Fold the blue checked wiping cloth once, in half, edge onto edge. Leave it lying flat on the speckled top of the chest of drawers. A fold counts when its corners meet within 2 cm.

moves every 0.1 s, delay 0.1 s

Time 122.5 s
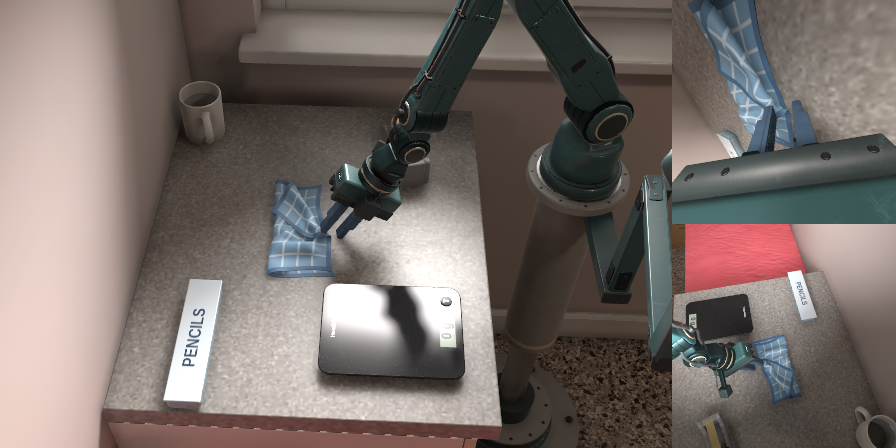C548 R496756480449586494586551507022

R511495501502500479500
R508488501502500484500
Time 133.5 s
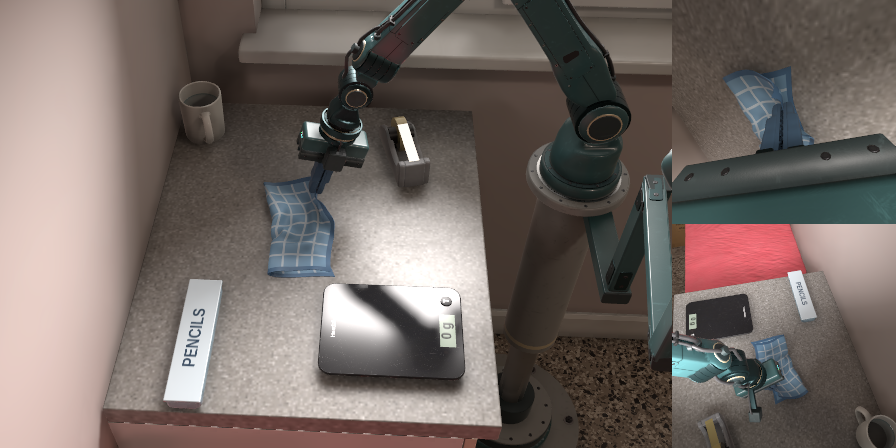C548 R488752500465593496593536511002

R501511499499499510500
R500507499499499506500
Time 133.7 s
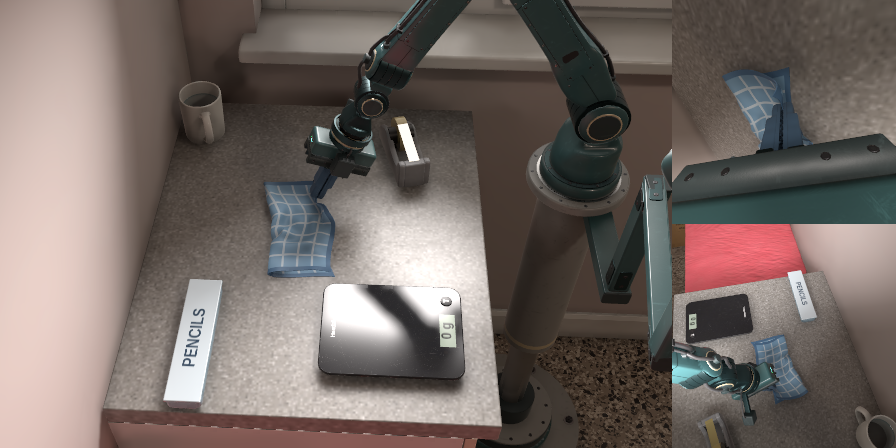C548 R489754500457590495589544511002

hold
hold
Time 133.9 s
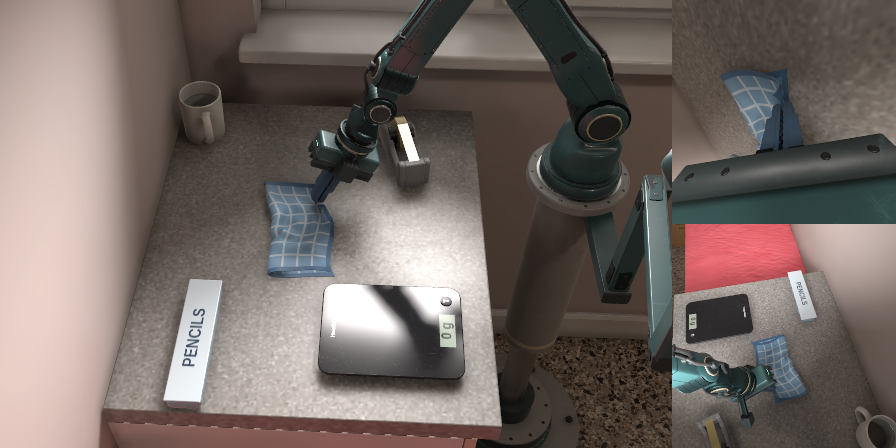C548 R489755500454589494588546511002

hold
R501500500500500500520
R502500500
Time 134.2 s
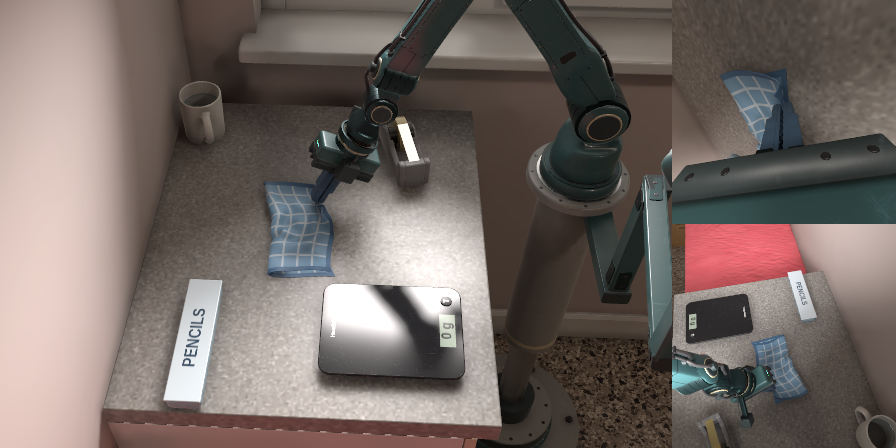C548 R489756500454588494588547511002

R503501500
R504502501
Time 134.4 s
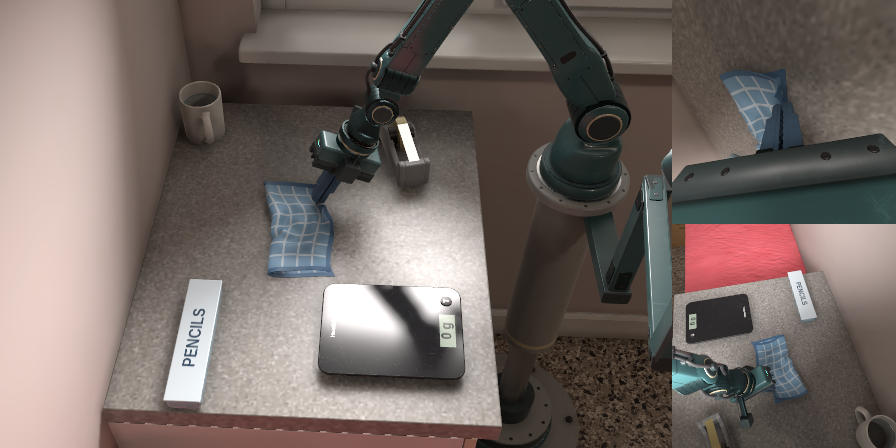C548 R489756500454588494588547511002

R507502501501500496500
R512503502501500491500
